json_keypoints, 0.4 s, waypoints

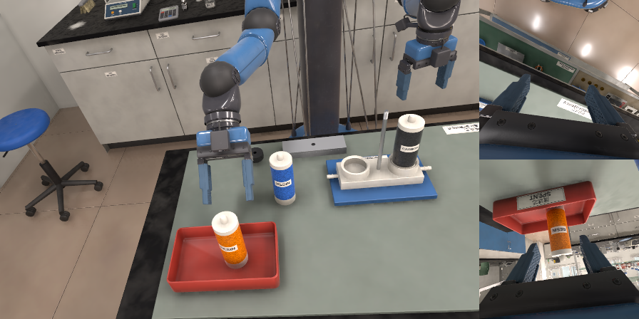R 715 -538 127, 75 -22 -62, 28 96 0, 68. L 518 -12 86, 0 0 -100, 0 100 0, 94. Camera 1149 -540 594, -74 7 -67, 24 96 -17
{"right": {"points": [625.0, -512.5, 201.6, 703.2, -580.6, 127.0, 727.7, -496.0, 127.4]}, "left": {"points": [518.5, -12.2, 206.4, 518.4, 44.8, 86.4, 518.4, -69.2, 86.4]}}

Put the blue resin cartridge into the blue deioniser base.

{"right": {"points": [570.4, -463.2, 246.2, 648.8, -531.2, 171.6, 673.1, -446.5, 172.0]}, "left": {"points": [518.5, -12.2, 206.3, 518.5, 44.8, 86.3, 518.5, -69.2, 86.3]}}
